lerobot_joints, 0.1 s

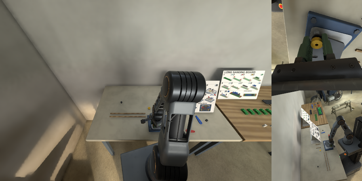R joints 18 19 144 0 17 -119, 316 -85 930, 0 0 -100, 98 19 0, 25. Torso joints 582. Base. Camera 20 145 1615, 71 -19 -68, -26 -97 0
{"j1.pos": 18.3, "j2.pos": 19.3, "j3.pos": 143.8, "j4.pos": -0.4, "j5.pos": 17.0, "j6.pos": -118.7, "grip.pos": 26, "t1.pos": 582.2, "forward.pos": 0.0, "left.pos": 0.0, "turn_left.pos": 0.0}

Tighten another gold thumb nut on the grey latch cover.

{"j1.pos": 18.3, "j2.pos": 19.4, "j3.pos": 143.6, "j4.pos": -0.3, "j5.pos": 17.1, "j6.pos": -89.8, "grip.pos": 0, "t1.pos": 582.2, "forward.pos": -0.1, "left.pos": 0.0, "turn_left.pos": 0.0}
